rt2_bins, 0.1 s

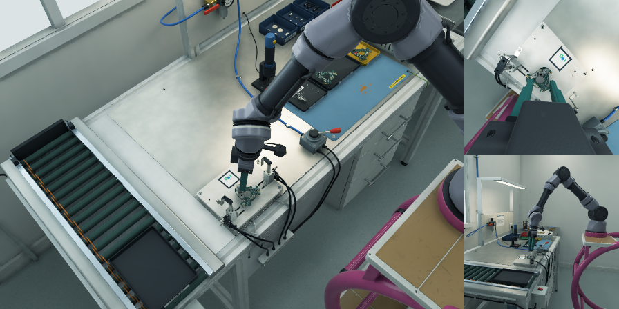R 704 212 922, 8 6 -99, 62 -78 0, 34. Camera 226 644 1923, 46 -38 -81, -69 -73 -5

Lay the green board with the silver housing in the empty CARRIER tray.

0 130 130 122 128 128 128 147
